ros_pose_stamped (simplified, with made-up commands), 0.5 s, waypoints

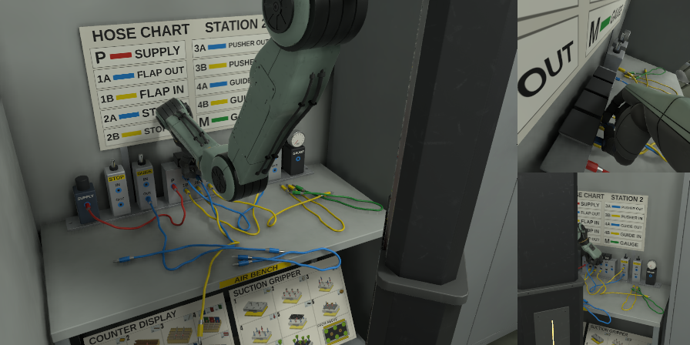R 511 -444 91, 35 -5 -93, -73 -64 -24, 0, tips 12 47 126, 25 67 130, 8 54 76, -14 51 67. Base. Camera -57 642 733, 28 -84 -46, -95 -32 0
pose: {position: {x: 0.5108, y: -0.4439, z: 0.0907}, orientation: {x: -0.890, y: 0.418, z: -0.173, w: 0.054}}
gripper: {position: 0.0000}
thumb: {thumb_x: 0.0123, thumb_y: 0.0470, thumb_z: 0.1260}
index: {index_x: 0.0252, index_y: 0.0673, index_z: 0.1303}
middle: {middle_x: 0.0082, middle_y: 0.0537, middle_z: 0.0756}
ring: {ring_x: -0.0142, ring_y: 0.0514, ring_z: 0.0672}
base: {forward: 0.0000, left: 0.0000, turn_left: 0.000}

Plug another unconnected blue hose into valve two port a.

pose: {position: {x: 0.5150, y: -0.4547, z: 0.0915}, orientation: {x: -0.891, y: 0.416, z: -0.174, w: 0.054}}
gripper: {position: 0.0002}
thumb: {thumb_x: 0.0268, thumb_y: 0.0696, thumb_z: 0.1120}
index: {index_x: 0.0302, index_y: 0.0440, index_z: 0.1130}
middle: {middle_x: 0.0082, middle_y: 0.0542, middle_z: 0.0752}
ring: {ring_x: -0.0142, ring_y: 0.0513, ring_z: 0.0673}
base: {forward: 0.0001, left: 0.0000, turn_left: 0.000}
